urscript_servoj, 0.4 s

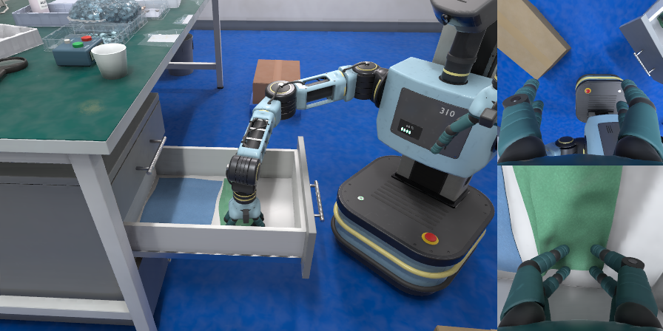R joints 84 32 -93 65 87 -81 -110, 587 -219 328, 1 -1 -100, -80 60 -2, 29, tips 19 -23 131, 19 22 131, -19 22 131, -19 -24 131. L joints 143 42 -102 93 -49 111 -35, 386 182 699, 0 0 -100, 0 -100 0, 112, tips 19 66 131, 19 -66 131, -19 -66 131, -19 66 131. Torso joints 133. Camera 1017 280 1059, -53 -59 -60, -74 67 0
servoj([1.4644, 0.5596, -1.6262, 1.1311, 1.5204, -1.4220, -1.9162]) # right
rq_move(189) # right
set_thumb([0.019, -0.023, 0.131]) # right
set_index([0.019, 0.022, 0.131]) # right
set_middle([-0.019, 0.022, 0.131]) # right
set_ring([-0.019, -0.024, 0.131]) # right
servoj([2.4942, 0.7290, -1.7819, 1.6307, -0.8500, 1.9362, -0.6058]) # left
rq_move(0) # left
set_thumb([0.019, 0.066, 0.131]) # left
set_index([0.019, -0.066, 0.131]) # left
set_middle([-0.019, -0.066, 0.131]) # left
set_ring([-0.019, 0.066, 0.131]) # left
set_torso([0.133])

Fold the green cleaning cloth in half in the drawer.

servoj([1.4878, 0.5694, -1.6158, 1.1475, 1.5265, -1.4518, -1.9122]) # right
rq_move(184) # right
set_index([0.019, 0.024, 0.131]) # right
set_middle([-0.019, 0.027, 0.132]) # right
